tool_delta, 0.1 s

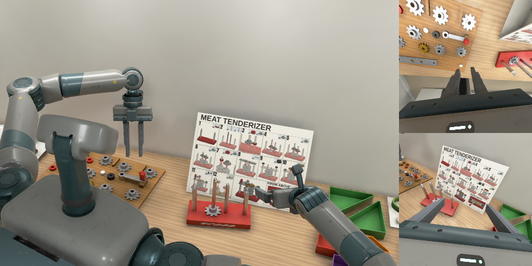R 269 941 1074, -14 54 83, 99 0 17, 128. L -202 972 1288, 1 94 -34, 100 -1 1, 32. Base. Camera 1169, 1 57 82, 100 -2 0

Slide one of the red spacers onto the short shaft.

R500500500500500500500 L528444507500500498500 B500500500
